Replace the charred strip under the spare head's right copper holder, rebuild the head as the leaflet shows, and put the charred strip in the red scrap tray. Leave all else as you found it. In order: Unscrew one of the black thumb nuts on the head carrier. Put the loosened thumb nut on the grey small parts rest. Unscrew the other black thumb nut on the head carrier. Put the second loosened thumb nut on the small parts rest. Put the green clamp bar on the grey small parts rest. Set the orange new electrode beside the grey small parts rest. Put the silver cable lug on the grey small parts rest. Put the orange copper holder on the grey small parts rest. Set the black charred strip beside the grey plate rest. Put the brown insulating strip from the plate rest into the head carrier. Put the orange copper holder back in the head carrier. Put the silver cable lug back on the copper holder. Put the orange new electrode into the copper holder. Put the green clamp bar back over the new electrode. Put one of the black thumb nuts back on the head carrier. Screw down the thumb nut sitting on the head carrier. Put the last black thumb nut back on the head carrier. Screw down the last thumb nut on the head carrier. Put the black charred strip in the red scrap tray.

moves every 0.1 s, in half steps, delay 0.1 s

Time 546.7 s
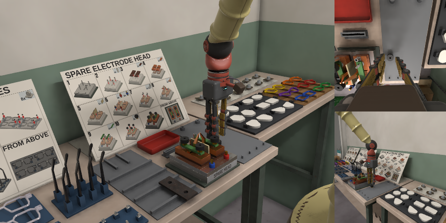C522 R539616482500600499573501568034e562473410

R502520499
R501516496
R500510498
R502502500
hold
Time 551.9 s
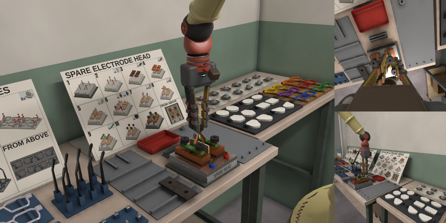C522 R524600467500600499588500547023e556461396

R502502499
hold
hold
hold
R502502499
R502506499
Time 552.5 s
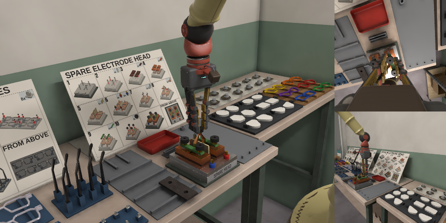C522 R524601467500600500588500547023e556461396

R502508499
R502504500
hold
R502500499
hold
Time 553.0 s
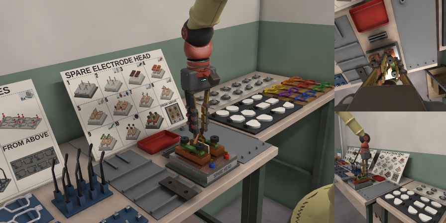C522 R524603467500600500588500547023e556462397

hold
R502500499500546500500
R502498499500590500500
R502498499500608500500
R502498499502610500500
R502498499502610500500
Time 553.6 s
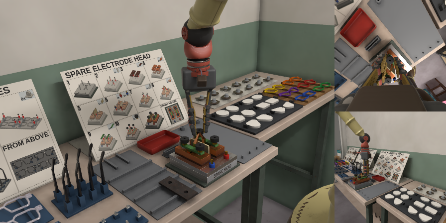C522 R524603467500600500599500486023e556462397

R502498499500610500500
R502498499500610500500
R502498499500610500500
R502498499500610500500
R502498500500610500500
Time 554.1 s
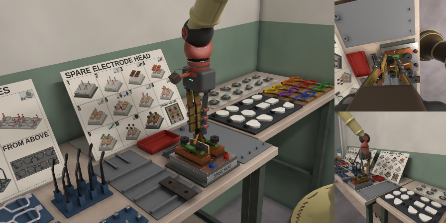C522 R524603467500600500548500412023e556462397

R502498500500610498500
R502498500500610498500
R502498500502610500500
R502498500502602500515
R502498500502564500509
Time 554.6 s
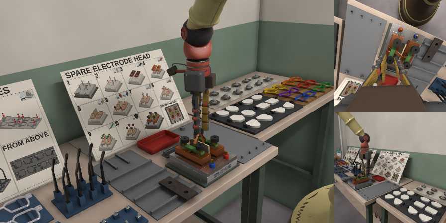C522 R523603467500600500450500414023e555462397

hold
hold
R502496499500500500500
R503496497
hold
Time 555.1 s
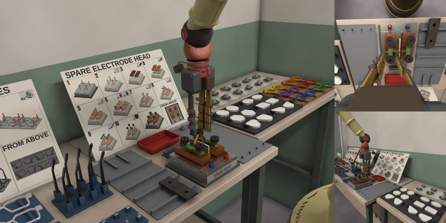C522 R523603468500600500427500431036e555462397

hold
R502496499500492500500
R502496499500456500500
R502496499500416500500
R502496499500396500500
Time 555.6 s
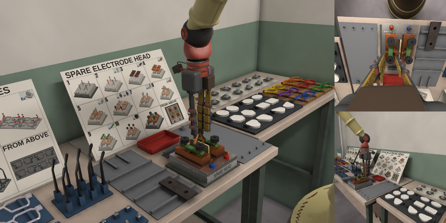C522 R523603467500600500437500422032e555462397

R502496499500392500500
R504498499500392500500
R504498499500392500500
R504496499500394500500
R502496499500394502500
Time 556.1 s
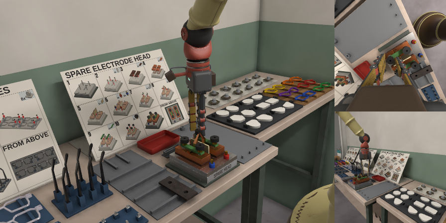C522 R524603467500600500531500405032e555462397

R502496499498392501500
R502498499500392500500
R502498499500394500500
R502496499500394500500
R502496500500392500500
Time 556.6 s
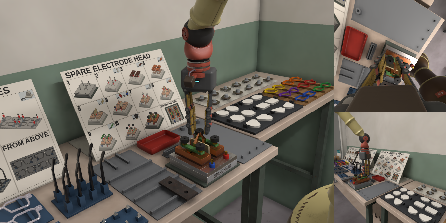C522 R524604467500600500597500475032e556462397

R502496499500398500483
R502498499500430500500
R502496499500466500500
hold
R502496499500498500500
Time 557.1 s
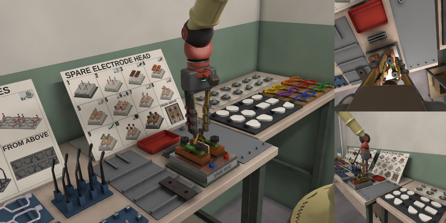C522 R524603468500600500589500546027e556462397

hold
hold
hold
hold
R502496499500546500500
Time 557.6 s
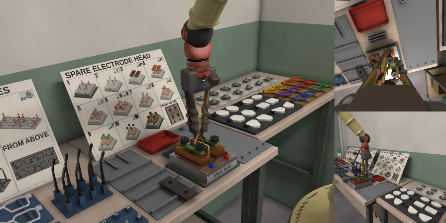C522 R524603467500600500588500547023e556462397

R502496499500590500500
R502496499502608500500
R502496499502610500500
R502496499500610500500
R502496499500610500500
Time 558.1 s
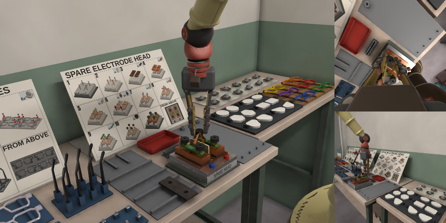C522 R524603467500600500597500475023e556462397

R502496499502610500500
R502496499502608500500
R502496499500608500500
R502496500500610500500
R502496500500610500500
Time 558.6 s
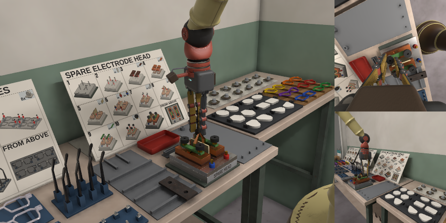C522 R524603467500600500529500404023e556462397

R502496500500610498500
R502496500500610498500
R502496500502602500514
R502496500502564500509
hold
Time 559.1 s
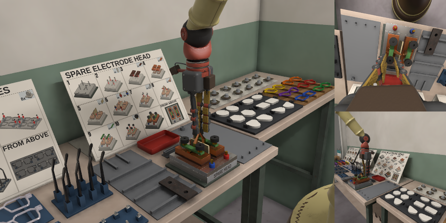C522 R523604467500600500435500424023e555462397

R502496500500504500500
hold
hold
R503496497500492500500
R503496497500454500500
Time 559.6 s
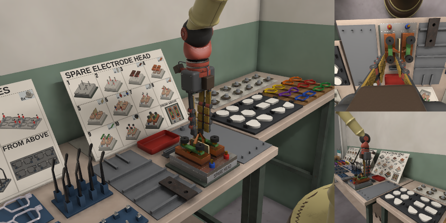C522 R523604468500600500427500432032e555463397

R503496497500414500500
R502498499500396500500
R504498499500394500500
R504498499500392502500
R504496499500392502500
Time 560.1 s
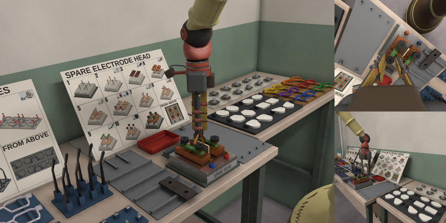C522 R523604467500600500501500400032e556462397

R504496499500394500500
R502496499500394500500
R500496498500392500500
R502496499500392500500
R502496499500394500500
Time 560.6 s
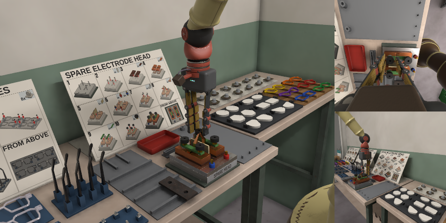C522 R524603467500600500579500439032e556462397

R504498499500394500500
R502498499500392502500
R502496499498398500483
R502496500500430500500
R502496500500466500500
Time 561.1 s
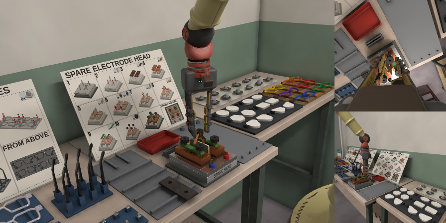C522 R524603467500600500594500533032e556462397

R502496499500488500500
R502496499
hold
hold
hold
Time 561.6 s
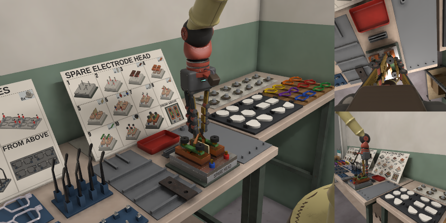C522 R523603467500600500588500548024e556463397

hold
R504498499500546500500
R504498499500592500500
R504498499500610500500
R505498497500612500500
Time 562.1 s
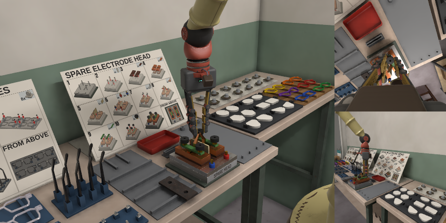C522 R523603467500600500599500517023e556463397

R505498497500612500500
R503498497500610500500
R503498497500610498500
R502498499500610498500
R502498499500610500500
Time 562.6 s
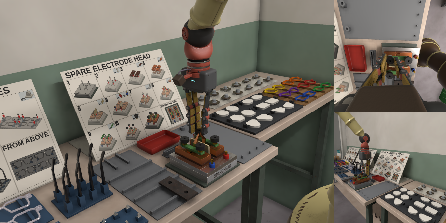C522 R524603467500600500565500424023e556462397

R502498499500610500500
R502498499500610500500
R500498498500610500500
R500498498500610498500
R500498500500602498514
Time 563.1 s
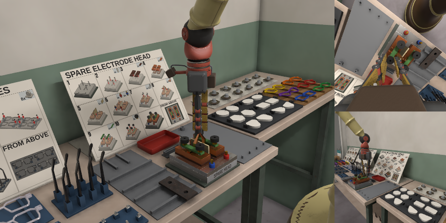C522 R524604467500600500469500405023e556463397

R502498500500564500509
R502496500502524500500
hold
hold
hold
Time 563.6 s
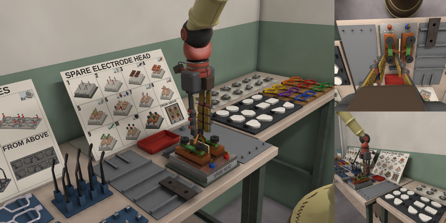C522 R523604467500600500427501432032e555463397

R502498499500492500500
R502498499500454500500
R502496499500414500500
R502496499500396502500
R503496497500394502500
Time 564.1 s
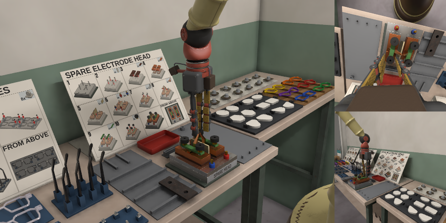C522 R523604467501600501453501412032e555463397

R505496497500394500500
R504496499500392500500
R502498499500392500500
R502498500500394500500
R502496499498394500500
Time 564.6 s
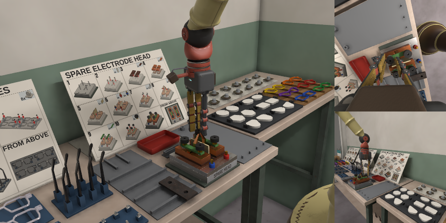C522 R524604467500600501549501413032e556462397

R502496499500392500500
R502496499500392500500
R502496499500394500500
R502496500500394500500
R502498500500398500483
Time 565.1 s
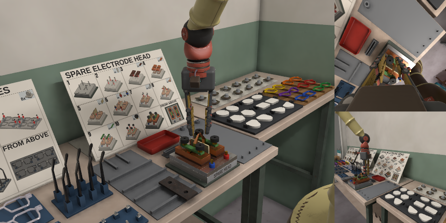C522 R524603467500600500600500495032e556462397

R502498499500430500500
R502496499500466500500
R502496499500488500500
R502496499
hold
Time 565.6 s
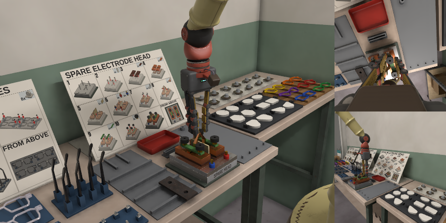C522 R523604467500600500588500547024e556463397

hold
hold
hold
R502496499500546500500
R502496499500590500490
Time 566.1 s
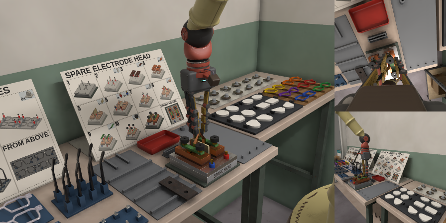C522 R523604468500600500588500547023e556463397

R503496497500608502500
R503496497500610500500
R502496499500610500500
R502496499502610500500
R502496499502610500500
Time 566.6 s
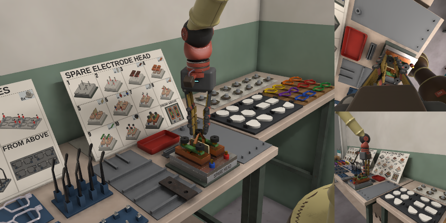C522 R524604467500600500590500456023e556463397

R500496498502610500500
R500496498500610500500
R500496500502608500500
R500496500502608500500
R500496500502610500500
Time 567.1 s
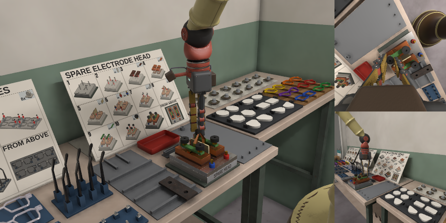C522 R524604467500600500509500400023e555463397

R502496500502610500500
R502496500502602500514
R502496500502564500509
R502496500502524500500
Re493502513
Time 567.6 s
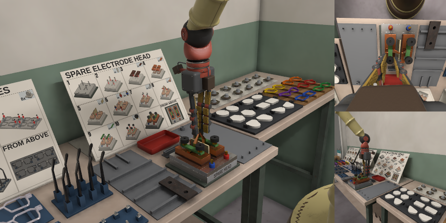C522 R523604467500600500429500430023e556463397

hold
R502498499
R502498499500492500500
R502496499500454500500
R502496499500414500500
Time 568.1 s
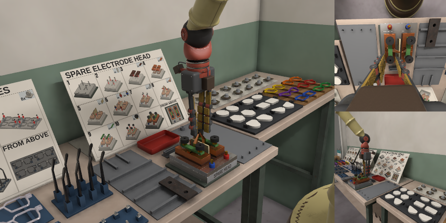C522 R523604467500600500429500430032e555462398

R503496497500396500500
R503496497500394500500
R504496499500394500500
R504496499500392500500
R504498499500392502500
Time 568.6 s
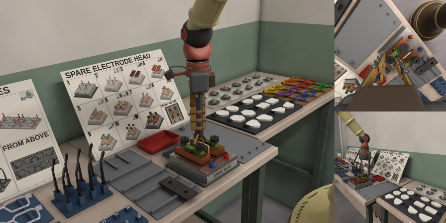C522 R523604467500600500511500401032e555462397

R502496499500394502500
R502498499500394500500
R502496499500392500500
R502496499500392500500
R502496500500394500500
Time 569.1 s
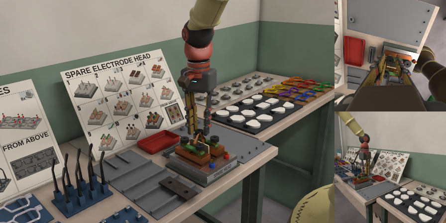C522 R524604467500600500590500456032e556462397

R502498500500394500500
R502498499500398500483
R502496499500430500500
R502496499500466500500
R502496499500488500500
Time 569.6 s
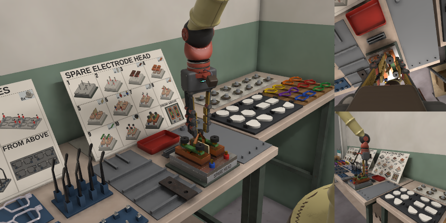C522 R524604467500600500591500542032e556462397

hold
hold
hold
hold
R502496499500546500500
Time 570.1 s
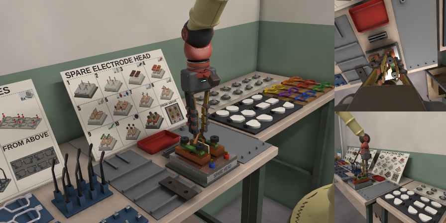C522 R524604467500600500588500547023e556462398

R502496499500592500500
R502496499500608500500
R502496499500608500500
R502496499500610500500
R502496499502610500500
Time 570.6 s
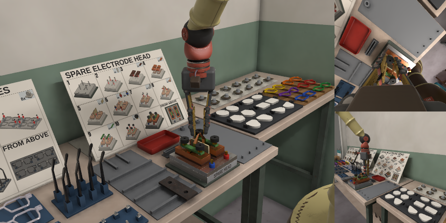C522 R524604467500600500597500476023e556463398

R502496499502610500500
R502496499500610500500
R502496499500610500500
R502496500500610500500
R502496500500608500500
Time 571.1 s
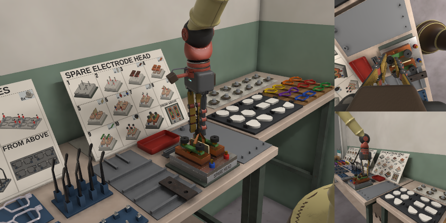C522 R524604467500600500529500404023e556462397

R502496500500608498500
R502496500500610498500
R502496500500602500514
R502496500502564500509
R502496500502524500500
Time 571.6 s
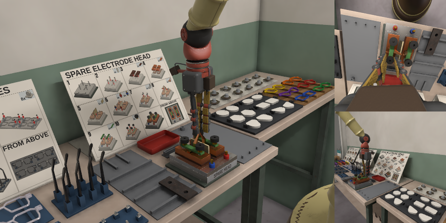C522 R523604467500600500431500428023e555463397

hold
hold
hold
R503498497500492500500
R503498497500454500500
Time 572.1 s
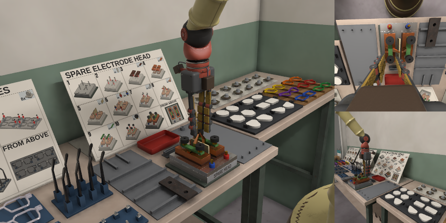C522 R523604468500600500427500431032e555463397

R503496497500414500500
R502496499500396500500
R504496499500394500500
R504498499500394500500
R504498499500392500500
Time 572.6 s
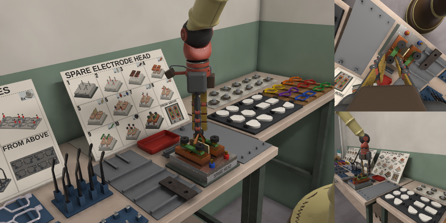C522 R523604467500600500491501400032e555462397

R502496499498392500500
R502496499498394500500
R502498499500394502500
R504498499500392502500
R504494499500392500500
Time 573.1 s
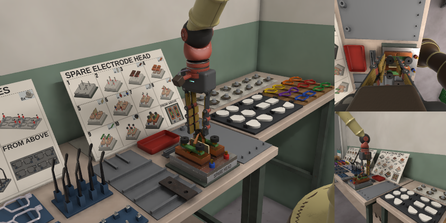C522 R524604467500600500579500439032e556463397

R502496499500394500500
R500496498500394500500
R502498499500398500483
R502496499500430500500
R502496499500466500500
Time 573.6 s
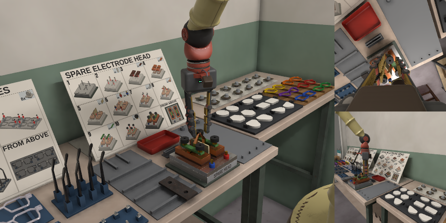C522 R524604467500600500594500533032e556463397

R502496500500488500500
hold
hold
hold
R504496499
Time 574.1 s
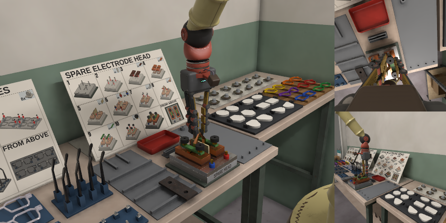C522 R523604467500600500588500547023e555463398

hold
hold
R504496499500546500500
R504496499500592500490
R505496497500610500500
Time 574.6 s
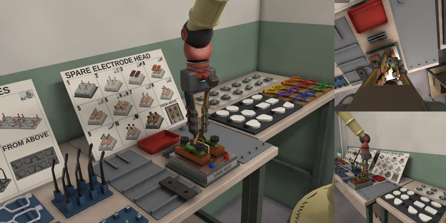C522 R523604467500600500593500536023e556463398

R505496497502610500500
R503496497502610500500
R503496497500612500500
R502496499500612500500
R502496499500610500500
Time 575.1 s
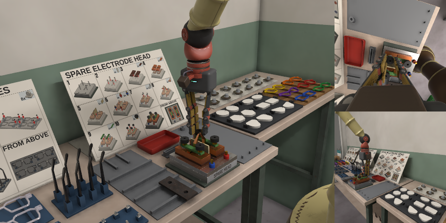C522 R524604467500600500579500439022e556463397

R502496499500610500500
R502496499500610500500
R500496498500610500500
R500496498500610500500
R500496500500608500500
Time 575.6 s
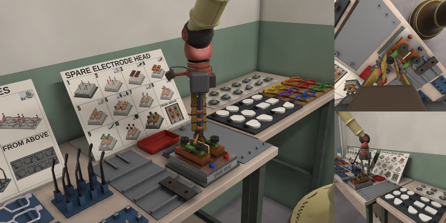C522 R524604467500600500488500401022e556463397

R500496500500602500514
R500496500500564498509
R502496500500524500500
hold
hold
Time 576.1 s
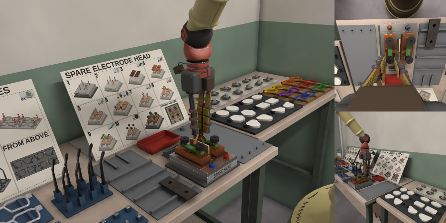C522 R523604467500600500427500432026e555463397

hold
R503496497500492500500
R502498499500454500500
R502498499500414500500
R502496499500396500500
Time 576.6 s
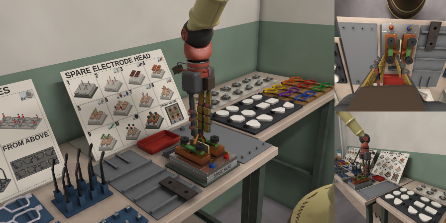C522 R523604467500600500437500422032e555463397

R502496499500394500500
R502496499500392500500
R502496499500392500500
R504496499500394502500
R504498499500394502500
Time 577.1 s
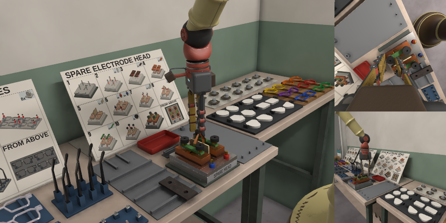C522 R523604467500600500531500405032e555463397

R504498499500392500500
R502496499500392500500
R500496498500394500500
R502496499500394500500
R502496499500392500500
